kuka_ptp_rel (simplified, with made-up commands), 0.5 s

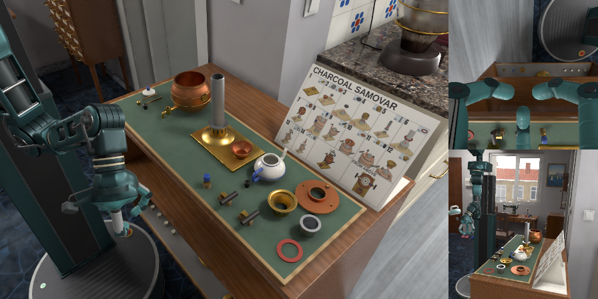R joints -25 2 121 -32 -96 -135, 395 83 164, 1 1 -100, -85 53 0, 28, tips 0 -22 137, 19 11 137, -19 11 137. Torso joints 767. Base. Camera 873 -41 778, -56 49 -67, 66 75 0

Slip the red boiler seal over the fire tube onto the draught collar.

PTP_REL {A1 -1.11, A2 -0.86, A3 1.91, A4 -0.84, A5 -1.17, A6 0.19}
GRIP(27.4)
SET_base({forward 113.2, left 0.1, turn_left 0.02})
